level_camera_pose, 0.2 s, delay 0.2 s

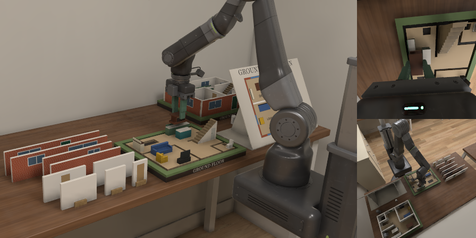R 32 556 1554, 0 100 0, 65 0 -76, 31. Base. Camera 1460, 2 35 94, 100 -6 0
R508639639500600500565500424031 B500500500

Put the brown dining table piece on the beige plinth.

R489642620500600500565500424021
